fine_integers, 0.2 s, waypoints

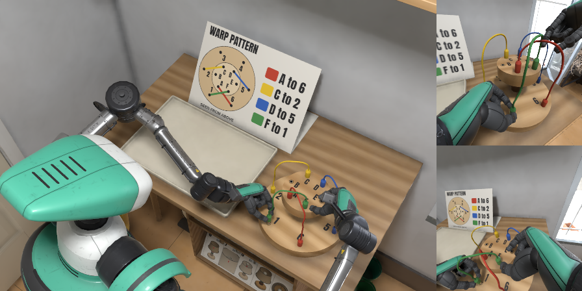R 549 -309 210, -11 66 -74, 99 14 -3, 15, tips 15 26 125, 15 68 126, 6 43 74, -10 40 66, -21 39 60. L 484 -195 81, 5 -62 -79, -100 -5 -3, 2, tips 16 -35 124, 16 -59 125, 7 -45 62, -10 -43 56, -22 -42 51. Base. Camera -52 -639 1356, 38 45 -80, 72 -69 -5
54890,-30884,21010,-16507,-18809,-6075,1465,1536,2593,12458,1512,6774,12567,643,4342,7398,-1031,3989,6599,-2150,3877,5980,48361,-19477,8114,18935,-18097,6806,205,1598,-3506,12379,1582,-5907,12473,670,-4514,6215,-1049,-4269,5570,-2185,-4158,5095,0,0,0

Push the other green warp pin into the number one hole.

54886,-30892,20990,-16508,-18803,-6069,1501,1552,2586,12460,1497,6768,12554,626,4385,7368,-1039,4064,6523,-2130,3876,5982,48279,-19496,7817,18932,-18097,6798,0,1701,-4619,12074,1735,-4782,12091,664,-4438,6292,-1072,-4297,5532,-2106,-4068,5171,-12,1,1
